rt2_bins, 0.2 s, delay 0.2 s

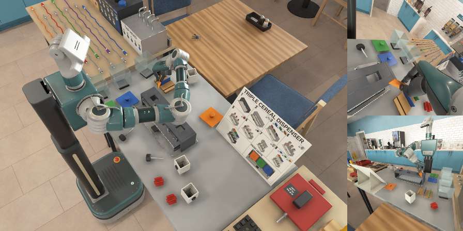R 490 45 178, -6 2 -100, -54 84 5, 0, tips 15 36 125, 17 50 125, 6 43 69, -10 41 61, -22 40 56. Base. Camera -67 -862 1320, 34 47 -82, 81 -59 0

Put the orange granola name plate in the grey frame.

0 105 118 129 125 129 171 255 128 128 128 128 128 128 128 128 128 128 128 128 128 128 128 128 128 128
